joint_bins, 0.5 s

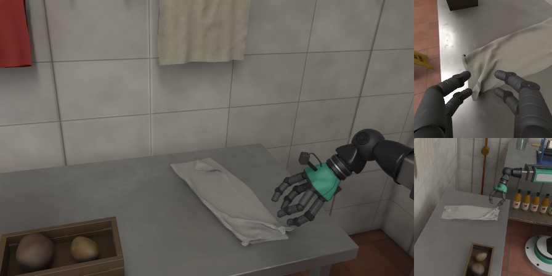R joints -10 22 22 40 -73 20, 609 256 782, 18 65 -74, 96 -26 0, 42, tips 18 -29 147, 18 29 147, -18 29 147, -18 -29 146. Torso joints 634. Camera -31 702 1350, 84 -31 -46, -32 -95 5

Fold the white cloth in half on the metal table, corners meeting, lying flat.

125 124 124 120 128 132 76 128 129 128 128 127 128 128 127 128 128 129 128 128
